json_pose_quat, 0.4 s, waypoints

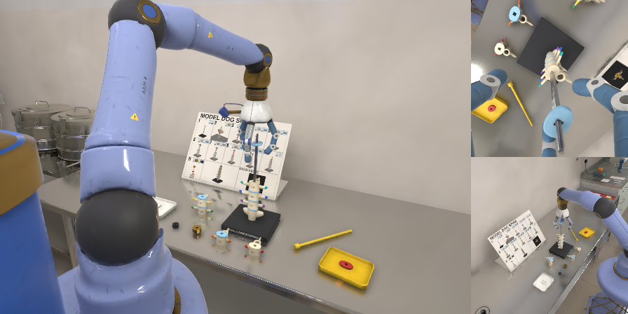R 516 -176 255, 4 -3 -100, 96 -27 4, 74, tips 0 -60 147, 32 19 147, -33 19 146. Base. Camera -270 -190 525, 93 8 -35, 10 -99 4
{"arm": {"position": [0.516, -0.176, 0.255], "rotation": [0.021, 0.796, 0.604, 0.007], "gripper": 0.074, "thumb": [0.000, -0.060, 0.147], "index": [0.032, 0.019, 0.147], "middle": [-0.033, 0.019, 0.146]}, "base": [0.000, 0.000, 0.000]}

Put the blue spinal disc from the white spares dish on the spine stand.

{"arm": {"position": [0.513, -0.177, 0.263], "rotation": [0.240, 0.768, 0.589, 0.073], "thumb": [0.000, -0.059, 0.147], "index": [0.032, 0.018, 0.147]}}
